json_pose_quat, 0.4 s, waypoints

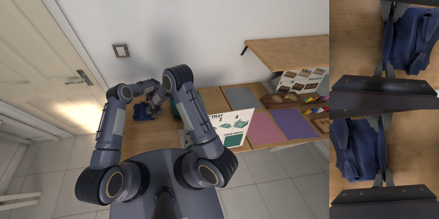R 479 20 20, 11 14 -98, 0 -99 -14, 8. L 596 17 21, -3 14 -99, -1 99 14, 8. Base. Head -8 58. Camera 42 -10 808, 52 -7 -85, -14 -99 0
{"right": {"position": [0.479, 0.020, 0.020], "rotation": [0.072, -0.996, 0.003, -0.055], "gripper": 0.008}, "left": {"position": [0.596, 0.017, 0.021], "rotation": [0.016, 0.004, -0.997, -0.071], "gripper": 0.008}, "base": [0.000, 0.000, 0.000], "head": [-0.138, 1.011]}

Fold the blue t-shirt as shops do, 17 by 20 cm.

{"right": {"position": [0.478, 0.021, 0.026], "rotation": [0.068, -0.996, 0.003, -0.054], "gripper": 0.004}, "left": {"position": [0.596, 0.017, 0.025], "rotation": [0.018, 0.004, -0.998, -0.067], "gripper": 0.005}, "head": [-0.140, 1.011]}
